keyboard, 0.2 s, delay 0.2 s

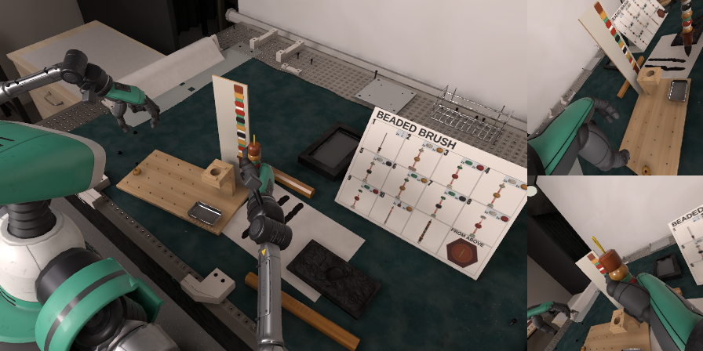R -73 621 629, -74 26 62, 63 -6 77, 0, tips 52 85 79, 21 46 75, 6 39 65, -10 36 60, -28 89 109. L -344 673 844, 0 100 0, -93 0 -36, 56, tips 15 -11 124, 24 -82 125, 6 -82 125, -10 -40 66, -21 -39 59. Base. Camera 1706, 0 72 70, 100 1 0

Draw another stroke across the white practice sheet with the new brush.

L> x1
